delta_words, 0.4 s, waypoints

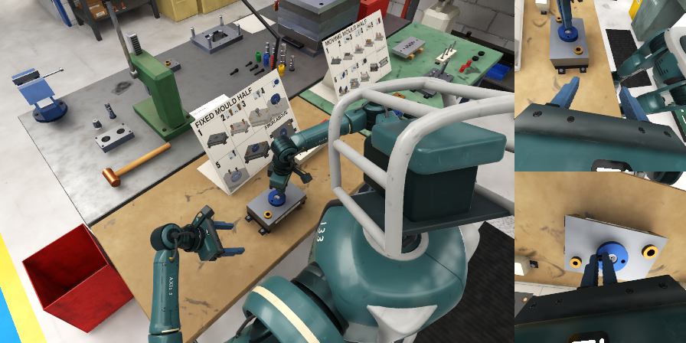R 56 864 619, 0 100 1, -38 1 -92, 9. L -90 808 416, 71 64 31, 40 0 -92, 73. Base. Camera 948, -2 77 63, 100 3 0

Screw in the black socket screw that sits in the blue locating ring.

R left 1 away 2 cw 50 close 3 L right 0 B500500500
